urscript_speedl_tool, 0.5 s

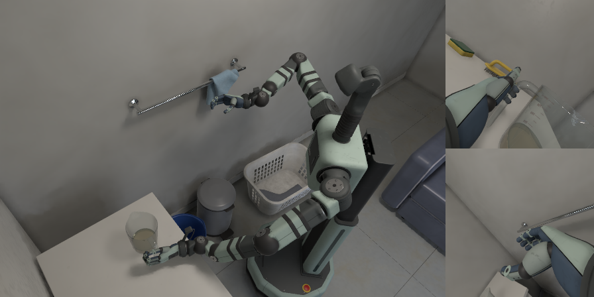R 61 955 1065, -60 1 -80, -80 0 60, 55, tips 13 6 104, 18 73 105, 4 74 105, -10 74 102. L -187 1237 578, -91 0 41, 41 1 91, 0, tips 54 -80 67, 19 -68 88, 4 -71 93, -11 -66 89. Camera 2191, 6 75 66, 100 -8 0

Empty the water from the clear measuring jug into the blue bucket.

speedl(in_tool([0.000, 0.000, -0.001, 0.00, 0.00, 0.00]), a=5) # right
rq_move(81) # right
set_thumb([0.000, 0.000, 0.000]) # right
set_index([0.000, 0.000, 0.000]) # right
set_middle([0.000, 0.000, 0.000]) # right
set_ring([0.000, 0.000, 0.000]) # right
speedl(in_tool([0.000, 0.006, 0.010, 0.00, 0.00, 0.00]), a=5) # left
rq_move(255) # left
set_thumb([0.000, 0.000, 0.000]) # left
set_index([0.000, 0.000, 0.000]) # left
set_middle([0.000, 0.000, 0.000]) # left
set_ring([0.000, 0.000, 0.000]) # left
